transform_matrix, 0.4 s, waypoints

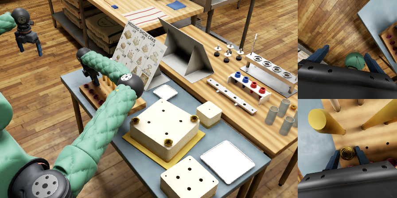R 834 296 56, 20 -7 -98, -35 -94 0, 49. L 641 567 270, 0 0 -100, 26 -97 0, 110. Base. Camera -151 -743 1151, 63 41 -66, 56 -83 1
right matrix: 0.916 -0.350 0.195 0.834 -0.342 -0.937 -0.071 0.296 0.208 -0.001 -0.978 0.056; gripper: 0.049
left matrix: 0.966 0.259 -0.001 0.641 0.259 -0.966 0.000 0.567 -0.001 0.000 -1.000 0.270; gripper: 0.110
base: 0.000 0.000 0.000

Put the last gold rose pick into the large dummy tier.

right matrix: 0.922 -0.339 0.190 0.834 -0.332 -0.941 -0.066 0.296 0.201 -0.002 -0.980 0.056; gripper: 0.030
left matrix: 0.968 0.250 0.000 0.641 0.250 -0.968 0.001 0.567 0.000 -0.001 -1.000 0.269
